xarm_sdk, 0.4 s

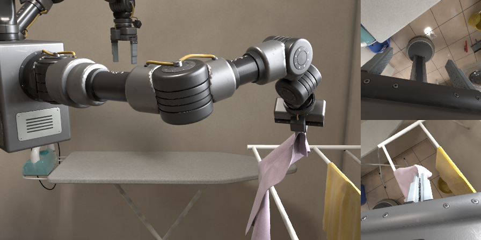R 525 -644 1251, 64 31 -71, 43 -90 0, 2. L 516 111 1391, 0 0 -100, 0 -100 0, 110. Camera -356 -1155 1522, 66 72 -24, 74 -68 -1
right.set_servo_cartesian([524.5, -643.9, 1250.7, -179.7, -45.1, 25.1])
right.set_gripper_position(18)
left.set_servo_cartesian([516.1, 110.6, 1390.6, 180.0, 0.0, 0.0])
left.set_gripper_position(850)

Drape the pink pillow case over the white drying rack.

right.set_servo_cartesian([538.6, -657.3, 1188.3, -180.0, -45.1, 25.1])
right.set_gripper_position(0)
left.set_servo_cartesian([516.1, 110.7, 1390.7, 180.0, 0.0, 0.1])
